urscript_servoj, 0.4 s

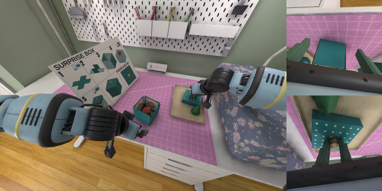R joints 123 58 -97 103 60 -63 59, 630 -334 51, 50 -5 -87, 10 100 0, 22. L joints 124 29 -99 127 51 -68 68, 466 11 64, 42 -33 -84, 62 78 0, 110. Torso joints 254. Base. Camera 240 -7 466, 70 -6 -71, -9 -100 0
servoj([2.1394, 1.0058, -1.6925, 1.7891, 1.0458, -1.1035, 1.0329]) # right
rq_move(204) # right
servoj([2.1575, 0.5010, -1.7331, 2.2140, 0.8960, -1.1955, 1.1875]) # left
rq_move(0) # left
set_torso([0.254])
set_base([0.000, 0.000, 0.0000])

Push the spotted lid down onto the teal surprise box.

servoj([2.1737, 1.0113, -1.7012, 1.8060, 1.0685, -1.1227, 1.0323]) # right
rq_move(254) # right
servoj([2.1523, 0.5014, -1.7365, 2.2128, 0.8902, -1.1930, 1.1883]) # left
set_torso([0.256])
